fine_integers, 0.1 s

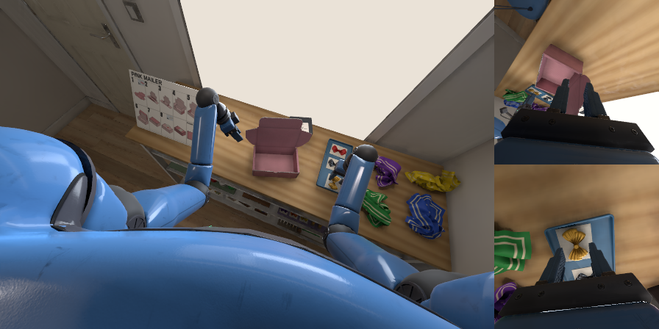R 517 -314 45, 0 0 -100, 21 98 0, 46. L 546 168 192, 12 -40 -91, 87 49 -9, 30. Camera 93 15 824, 45 11 -88, 24 -97 0
51738,-31427,4536,3341,31230,28,4620,54586,16814,19220,13910,24272,-4146,2999

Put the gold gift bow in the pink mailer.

51757,-31427,3902,3341,31222,30,4619,54586,16817,19220,13911,24271,-4147,2999
